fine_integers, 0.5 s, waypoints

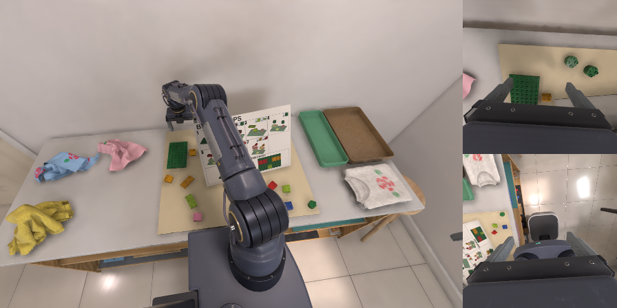R 375 32 485, 0 0 -100, 0 -100 0, 110. L -161 767 104, 0 0 -100, 100 -5 0, 110. Base. Head 82 55. Camera -20 74 832, 8 57 -82, 99 -14 0
37519,3194,48507,31401,-14,-10,11000,-16129,76708,10432,-22792,-21612,-31,11000,0,0,0,14305,9612

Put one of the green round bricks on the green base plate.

37586,3209,48487,31411,-15,-8,11000,-8540,79607,7624,-22757,-21667,15,6100,0,24,1,14301,9610
